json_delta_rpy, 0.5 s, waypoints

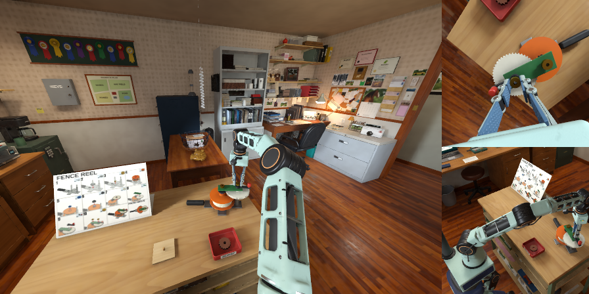R 604 -274 171, 0 0 -100, 59 80 0, 25. Camera 5 98 683, 84 -37 -39, -40 -92 0

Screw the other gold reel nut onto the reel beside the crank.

{"arm": {"position": {"x": -0.6, "y": 1.1, "z": -2.0}, "rotation": {"roll": -0.1, "pitch": 0.2, "yaw": -58.9}, "grip": 0.10}}
